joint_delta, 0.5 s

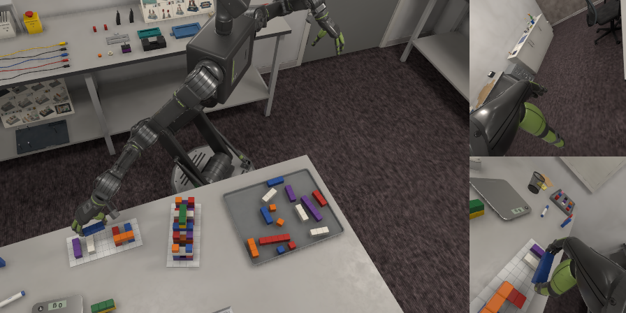R joints -38 26 90 84 13 -80 47, -131 -752 123, 1 0 -100, -59 -81 0, 69, tips 15 6 124, 24 90 126, 6 90 125, -10 43 56, -22 42 51. L joints 20 71 13 134 73 -98 38, 366 344 367, 0 0 -100, -100 0 0, 96, tips 15 12 123, 21 -106 124, 4 -106 125, -13 -107 122, -28 -104 102. Torso joints 445. Base. Camera 542 -1142 1469, -21 55 -81, 90 42 6

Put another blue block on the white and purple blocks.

R504562520293464602523485t502534495i499483500m500482497r500500500l501499501 L501500498500499500500500 B500500500
